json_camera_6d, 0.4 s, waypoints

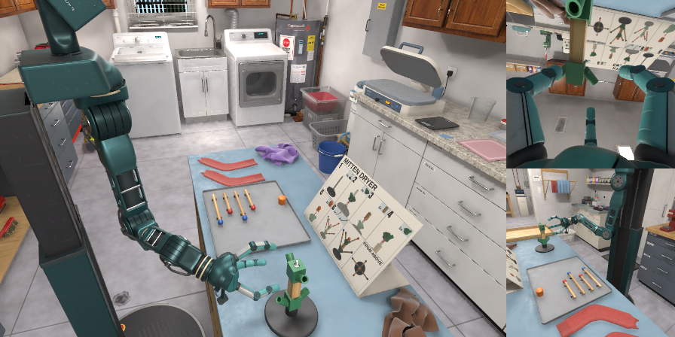R 41 258 809, 95 -3 31, -21 -79 58, 97, tips 0 -57 153, 49 28 152, -50 29 152. Base. Camera 834, 1 -85 -52
{"arm": {"position": [0.041, 0.258, 0.809], "rotation": [-0.221, 0.616, 0.756, -0.213, -0.787, 0.579], "gripper": 0.097, "thumb": [0.000, -0.057, 0.153], "index": [0.049, 0.028, 0.152], "middle": [-0.050, 0.029, 0.152]}, "base": [0.000, 0.000, 0.000]}

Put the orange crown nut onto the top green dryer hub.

{"arm": {"position": [0.037, 0.254, 0.811], "rotation": [-0.239, 0.646, 0.725, -0.242, -0.763, 0.600], "gripper": 0.097, "thumb": [0.000, -0.057, 0.153], "index": [0.049, 0.028, 0.152], "middle": [-0.050, 0.029, 0.152]}, "base": [0.000, 0.000, 0.000]}
